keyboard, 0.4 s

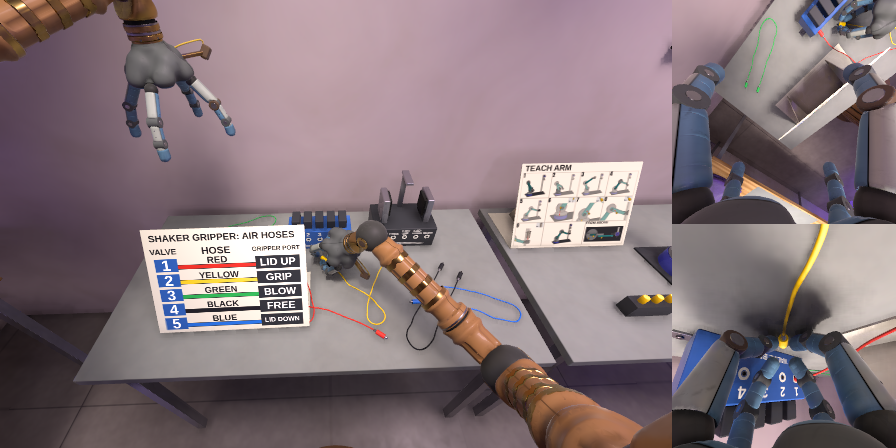R -40 749 620, -47 78 42, -88 -45 -15, 28, tips 0 -24 179, 24 0 179, 0 24 179, -23 0 179. L -361 304 633, 0 100 0, 100 0 4, 195, tips 0 110 179, 110 0 179, 0 -110 179, -110 0 179. Base. Camera 780, 0 70 72, 100 0 0

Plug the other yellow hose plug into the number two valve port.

R> a1 f4
